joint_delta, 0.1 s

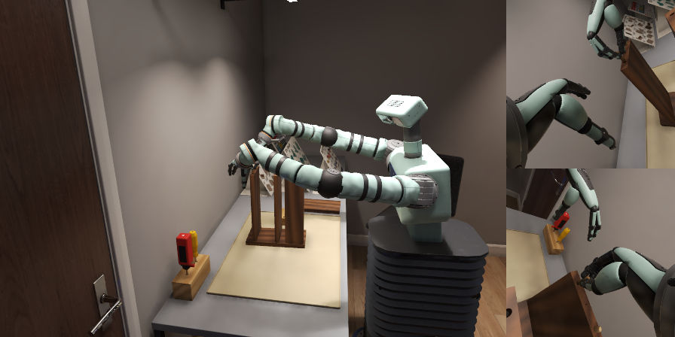R joints 109 28 -62 48 106 -79 32, 674 10 360, 7 5 -100, 82 57 9, 0, tips 13 33 104, 20 45 105, 6 47 104. L joints 100 47 -64 48 132 -68 -11, 708 144 351, 18 -20 -96, -64 72 -27, 81, tips 13 10 103, 17 -89 104, 4 -90 105. Torso joints 230. Base. Camera 356 1437 821, 21 -93 -31, -98 -21 -4

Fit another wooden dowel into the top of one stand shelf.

R501497501495500500498501t500504499i500499500m500497499 L500500500500500500500499t500499500i500500501m500500500 B500500500
